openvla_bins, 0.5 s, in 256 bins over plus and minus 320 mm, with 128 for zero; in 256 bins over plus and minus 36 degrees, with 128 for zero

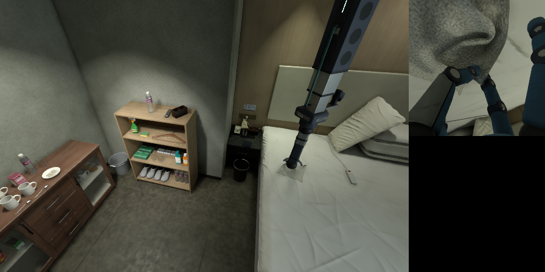R 983 300 2054, 20 58 79, 41 -78 47, 0, tips 0 -3 146, 90 0 145, 2 9 151, -92 0 144. Base. Camera 1529, 0 -80 -60

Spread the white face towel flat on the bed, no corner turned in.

126 115 137 109 105 124 0 128 128 128 128 128 128 128 128 128 128 128 128 128 128 128
